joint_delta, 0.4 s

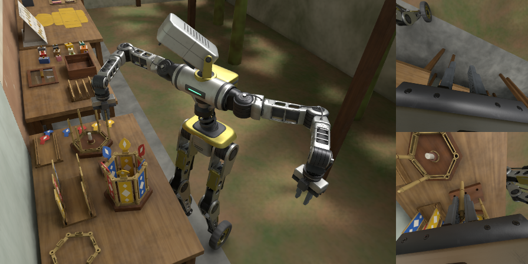R joints 41 91 -46 119 88 -85 -35, 329 -401 256, 0 0 -100, -89 45 0, 11. L joints 81 113 -73 94 94 -98 -33, 219 612 342, 0 0 -100, 26 97 0, 27. Torso joints 474. Base. Camera 1058 740 1233, -62 -46 -63, -63 77 5

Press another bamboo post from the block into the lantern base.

R472629439456565615357489 B500500500
